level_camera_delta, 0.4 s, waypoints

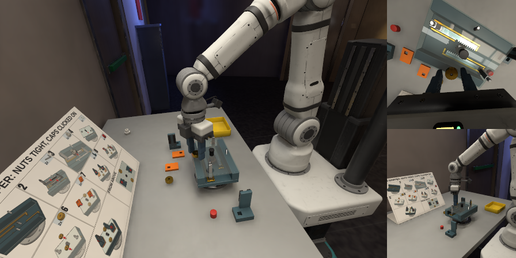R -13 360 462, 0 100 0, 64 0 -76, 39. Base. Camera 474, -3 51 86, 100 6 0

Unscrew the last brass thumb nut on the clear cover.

R500501500500610500500 B500500500
